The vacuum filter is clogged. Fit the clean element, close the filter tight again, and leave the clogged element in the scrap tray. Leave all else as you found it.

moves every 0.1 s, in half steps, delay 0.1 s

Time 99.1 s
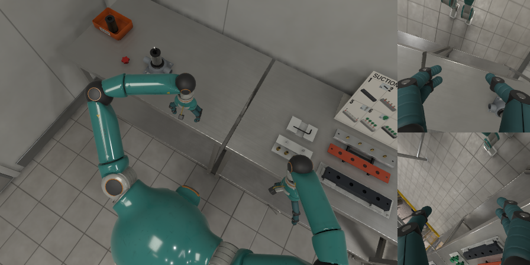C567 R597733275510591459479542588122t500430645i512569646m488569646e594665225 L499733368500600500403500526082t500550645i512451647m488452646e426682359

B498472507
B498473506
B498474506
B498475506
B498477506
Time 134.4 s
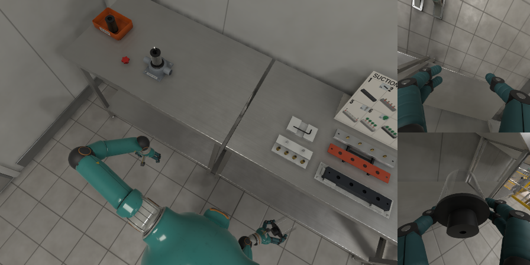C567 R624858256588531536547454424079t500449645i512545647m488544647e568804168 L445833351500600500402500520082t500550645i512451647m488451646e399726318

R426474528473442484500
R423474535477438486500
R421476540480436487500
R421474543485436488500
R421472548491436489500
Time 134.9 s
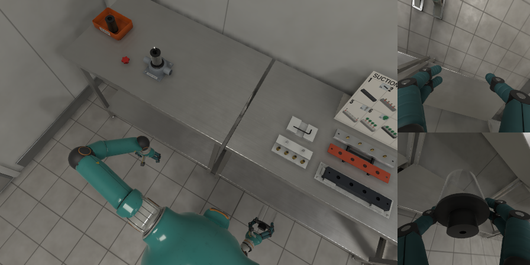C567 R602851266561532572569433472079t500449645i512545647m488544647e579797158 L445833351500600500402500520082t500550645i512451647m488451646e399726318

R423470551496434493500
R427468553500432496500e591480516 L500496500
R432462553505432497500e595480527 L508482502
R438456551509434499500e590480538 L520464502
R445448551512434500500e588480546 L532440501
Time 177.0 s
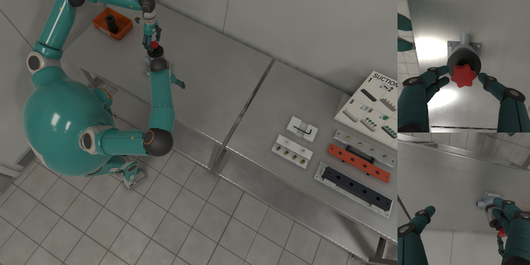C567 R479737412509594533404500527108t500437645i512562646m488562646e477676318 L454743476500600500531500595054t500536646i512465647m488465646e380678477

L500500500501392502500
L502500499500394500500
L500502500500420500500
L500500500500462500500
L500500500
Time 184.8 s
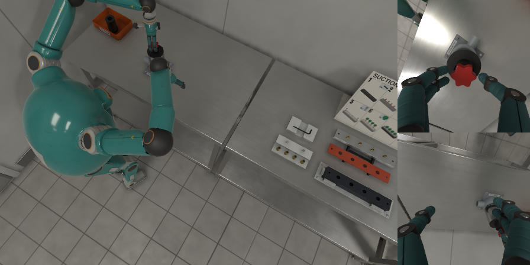C567 R479737412509594533404500527108t500437645i512562646m488562646e477676318 L454744477500600500480500598054t500536645i512465646m488465646e380676475

L500500500500420500500
L500498500500462500500
hold
hold
Lt500496500i500504500m500504500
Lt500488500i500512500m500512500
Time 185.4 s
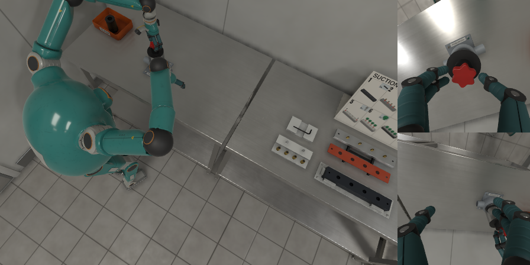C567 R479737412509594533404500527108t500437645i512562646m488562646e477676318 L454744477500600500446500584054t500536645i512465646m488465646e381674472

hold
Lt500491498i500506499m500507499
Lt500480493i500513496m500514496
Lt500468486i500523492m500524491
L500500500500506500500t500467484i500525491m500526490
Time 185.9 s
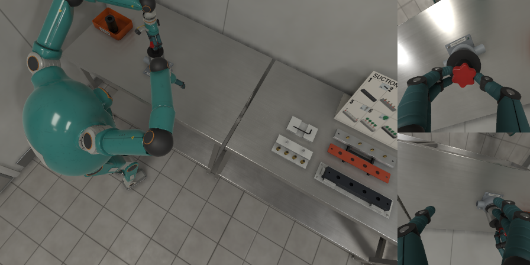C567 R479737412509594533404500527108t500437645i512562646m488562646e477676318 L454744477500600500446500584036t500527645i512474646m488473646e380674473

L500500500500544500500t500465484i500527491m500528490
L499498498500584500500t500466484i500527490
L499498498500602500500
L500498500500608500500
L500498500500610500500
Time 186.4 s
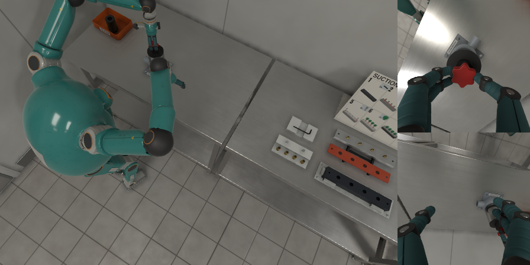C567 R479737412509594533404500527108t500437645i512562646m488562646e477676318 L454744476500600500516500599036t500526645i512474646m488474646e380678477

L498498501499610498500e495514515
L498498501499608498500
L498498501500610500500
L498498501500610500500
L499498503499610498500
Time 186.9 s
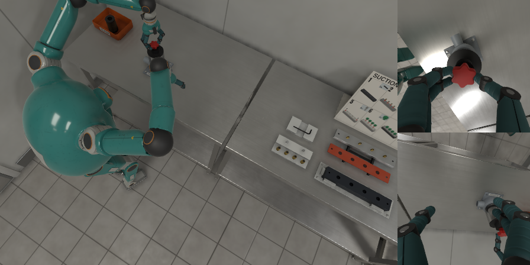C567 R479737412509594533404500527108t500437645i512562646m488562646e477676318 L454744476500600500593500536036t500526645i512474646m488474646e380683481

L499498503499610498500e499516513
L499498503500608500500
L499498503500610500500
L499498503499610498500e501512509
L500498504499610498500
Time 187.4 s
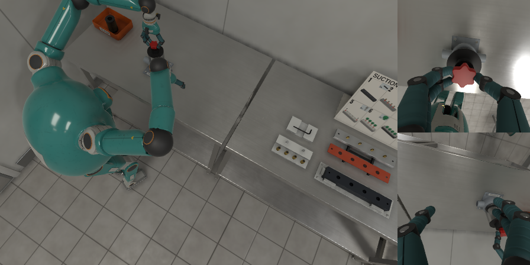C567 R479737412509594533404500527108t500437645i512562646m488562646e477676318 L454744476500600500578500437036t500526645i512474646m488474646e380688484

L500498504499610498500
L502498503499610498500
L502498503500610500500
L501498502500610500500e502510503
L503498501497610499500
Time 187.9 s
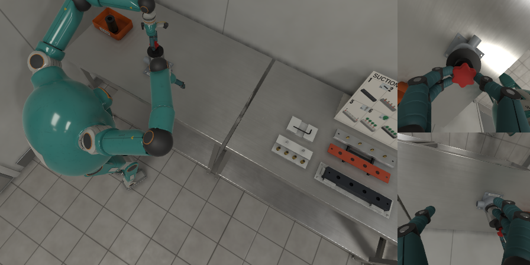C567 R478737412509594533404500527108t500437645i512562646m488562646e477676318 L454744476500600501485501401036t500527645i512474646m488474646e380692487

L503498501497610499500
L503498501499612498500
L502498499500608500500
L502498499498598501500e503506501
L502498499498560501500
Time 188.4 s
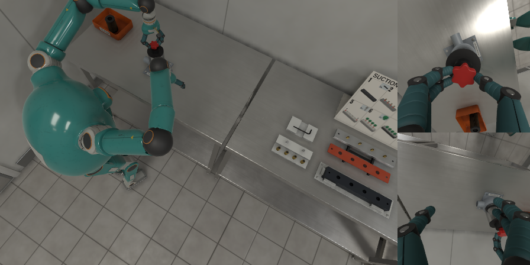C567 R479737412509594533404500527108t500437645i512562646m488562646e477676318 L454744476500600500409500460036t500527645i512474646m488474646e381696488

L502498499500522500500
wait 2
Lt500473490i500520494m500521493
Lt500491497i500507498m500508498
Lt500501500i500499500m500499500
Lt500502500i500498500m500498500
Lt500502500i500497500m500497500
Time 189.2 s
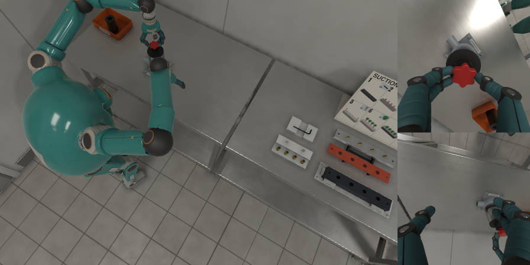C567 R479737412509594533404500527108t500437645i512562646m488562646e477676318 L454744476500600500405500469040t500530645i512473646m488472646e381696488

Lt500503500i500496500m500496500
Lt500506500i500494500m500494500
hold
hold
Li500498500
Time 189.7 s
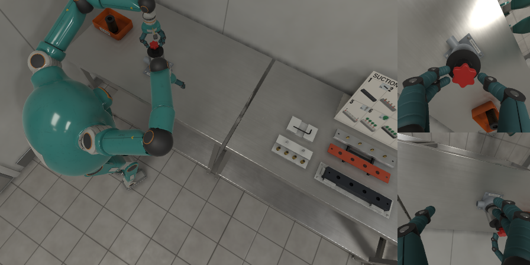C567 R479737412509594533404500527108t500437645i512562646m488562646e477676318 L454744476500600500405500469052t500536645i512467646m488466646e381696488

L500500500500492500500
L500500500500456500500
L500500500500418500500
L500498500500398500500
L498500501500392500500
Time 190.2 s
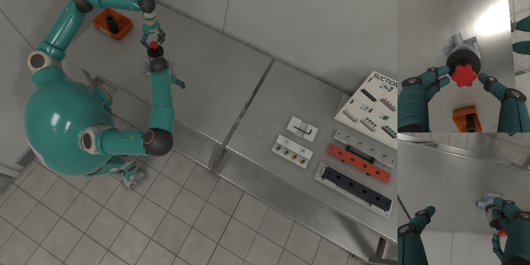C567 R479737412509594533404500527108t500437645i512562646m488562646e477676318 L454744476500600500434500425053t500536645i512466646m488466646e381695488

L498500501500390500500e496480493
L500500500500390500500
L502498499501390502500
L500500500501390502500
L500500500502390499500
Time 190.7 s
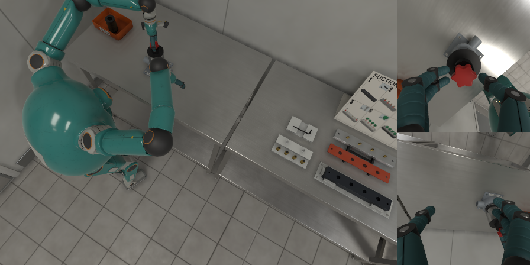C567 R479737412509594533404500527108t500437645i512562646m488562646e477676318 L454744476500600500531500405053t500536645i512466646m488466646e380691486

L500500500502390499500e498478489
L500500500500390500500
L500500500500390500500
L500500500500390500500
L500500500501390502500
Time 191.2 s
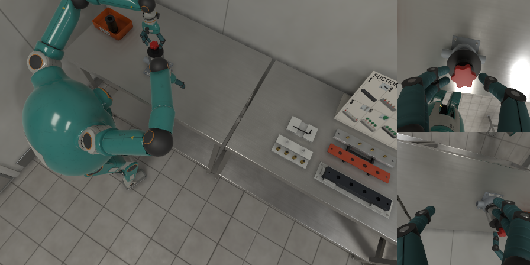C567 R479737412509594533404500527108t500437645i512562646m488562646e477676318 L454744476500600500598500479053t500536645i512466646m488466646e379686483

L500500500501390502500e502480485
L502498499500390500500
L500498500500390500500
L500502500501390502500
L500500500503390501500e500476481
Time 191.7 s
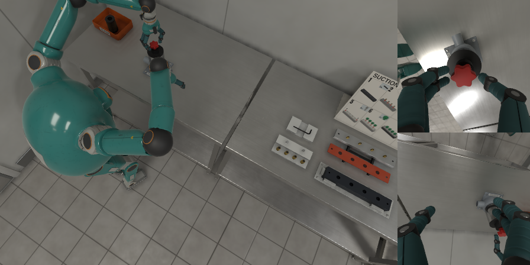C567 R479737412509594533404500527108t500437645i512562646m488562646e477676318 L454744477500600500567500574053t500536645i512466646m488466646e380681480

L500500500502390499500
L499500498500390500500
L500498500500390500500
L500500500501394502500
L500500500501404502500e506480475
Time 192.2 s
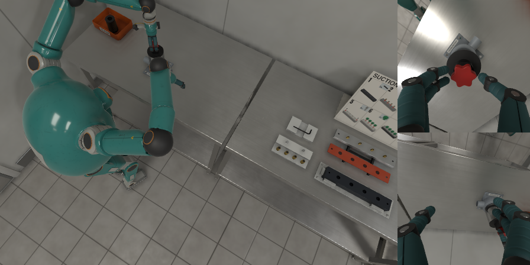C567 R478737412509594533404500527108t500437645i512562646m488562646e477676318 L454744477500600500470500595053t500536645i512466646m488466646e380676475

L502500499500440500500
L500498500499478498500
L498502501
hold
Lt500496500i500503500m500504500
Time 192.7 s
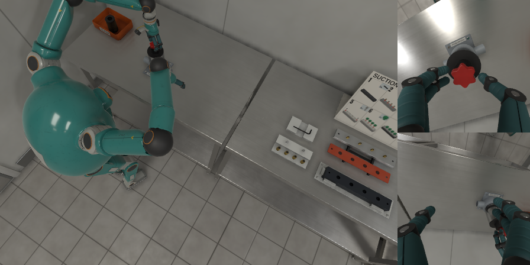C567 R479737412509594533404500527108t500437645i512562646m488562646e477676318 L454744477500600500445500584053t500536645i512466646m488466646e380674473

Lt500488500i500511500m500512500
hold
Lt500490500i500510500m500510500
Lt500492498i500505499m500503499
Lt500479492i500515495m500514495
Lt500467484i500525491m500523491
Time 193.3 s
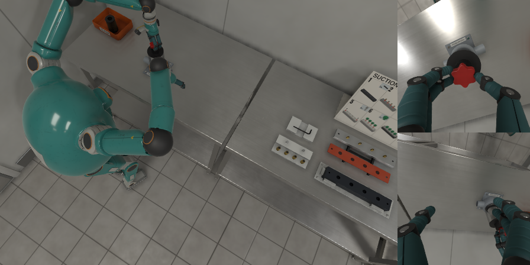C567 R478737412509594533404500527108t500437645i512562646m488562646e477676318 L454744477500600500446500584038t500529646i512472647m488474647e380674473

Lt500467484i500525491m500524491
L502500499500508500500t500465483i500528490m500527490
L502498499500542500500
L502498499500580500500
L502498499500600500500
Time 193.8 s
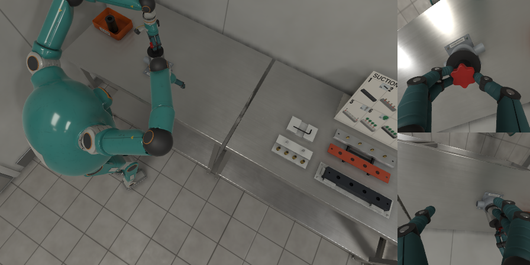C567 R478737412509594533404500527108t500437645i512562646m488562646e477676318 L454744477500600500465500594036t500527645i512473646m488475646e380676475

L502498499500602500500
L502498499500602500500
L502498499499602498500
L500498500499602498500e497514514
L500498500499602498500
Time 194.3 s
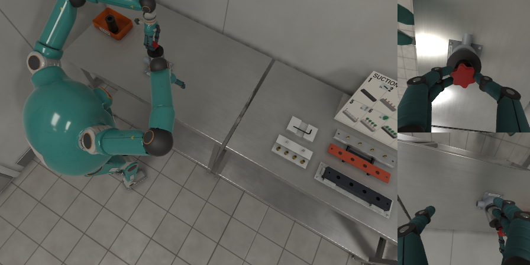C567 R479737412509594533404500527108t500437645i512562646m488562646e477676318 L454744477500600500557500582036t500526645i512473646m488475646e380681480

L500498500500602500500
L500498500500602500500
L500498500499602498500e501512509
L498498501499600498500
L498498501499602498500
